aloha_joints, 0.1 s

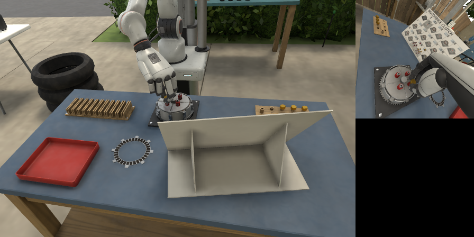R joints 4 4 121 33 49 -96, 549 83 106, -3 1 -100, 67 74 -1, 10, tips 20 51 177, 34 82 178, 9 82 177, -14 61 79, -31 59 72. Torso joints 475. Base. Camera 1304 315 636, -75 -19 -64, -19 98 -7
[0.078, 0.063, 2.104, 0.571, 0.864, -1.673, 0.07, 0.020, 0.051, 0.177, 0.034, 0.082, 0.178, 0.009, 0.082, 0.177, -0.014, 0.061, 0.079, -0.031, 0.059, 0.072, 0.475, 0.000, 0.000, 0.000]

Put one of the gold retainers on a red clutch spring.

[0.025, -0.018, 2.194, 0.570, 0.642, -1.341, 0.00, 0.023, 0.065, 0.173, 0.032, 0.072, 0.175, 0.008, 0.077, 0.175, -0.015, 0.061, 0.080, -0.031, 0.059, 0.072, 0.475, 0.000, 0.000, 0.000]
